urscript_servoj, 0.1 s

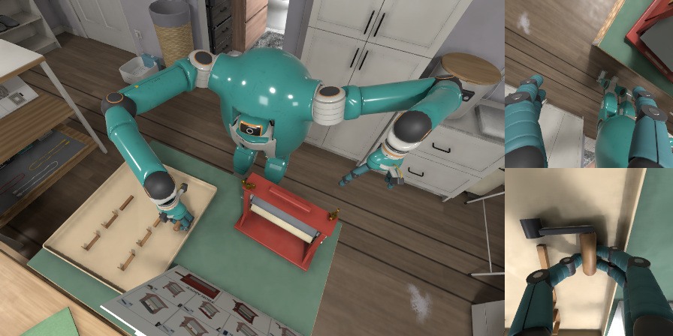R joints 104 47 -79 87 93 -84 -31, 537 -92 22, 0 0 -100, -6 100 0, 15, tips 0 -16 144, 12 16 146, -12 16 146. L joints 113 137 -74 136 -62 97 -38, 240 420 182, 0 0 -100, 42 -91 0, 126, tips 0 75 145, 12 -74 147, -12 -74 147. Torso joints 430. Base. Camera 749 222 782, -55 -19 -81, -39 92 5
servoj([1.8212, 0.8201, -1.3822, 1.5212, 1.6219, -1.4607, -0.5418]) # right
rq_move(224) # right
set_thumb([0.000, -0.016, 0.144]) # right
set_index([0.012, 0.016, 0.146]) # right
set_middle([-0.012, 0.016, 0.146]) # right
servoj([1.9710, 2.3839, -1.2970, 2.3773, -1.0889, 1.6964, -0.6655]) # left
rq_move(0) # left
set_thumb([0.000, 0.075, 0.145]) # left
set_index([0.012, -0.074, 0.147]) # left
set_middle([-0.012, -0.074, 0.147]) # left
set_torso([0.430])
set_base([0.000, 0.000, 0.0000])

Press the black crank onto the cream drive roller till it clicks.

servoj([1.8353, 0.8262, -1.3714, 1.5238, 1.6342, -1.4790, -0.5418]) # right
rq_move(253) # right
set_thumb([0.000, 0.011, 0.130]) # right
set_index([0.012, -0.006, 0.136]) # right
set_middle([-0.012, -0.007, 0.136]) # right
set_base([0.000, 0.000, 0.0005])
